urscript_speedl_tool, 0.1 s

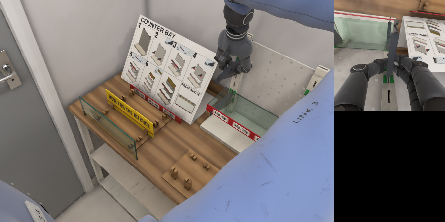R 224 653 769, 14 95 26, -76 -7 65, 0, tips 0 -10 175, 15 10 177, -15 9 178. Camera 934, 0 75 66, 100 0 0

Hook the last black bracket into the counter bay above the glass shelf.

speedl(in_tool([0.010, -0.001, 0.017, 0.00, 0.00, 0.00]), a=5)
rq_move(255)
set_thumb([0.000, 0.000, 0.000])
set_index([0.000, 0.000, 0.000])
set_middle([0.000, 0.000, 0.000])
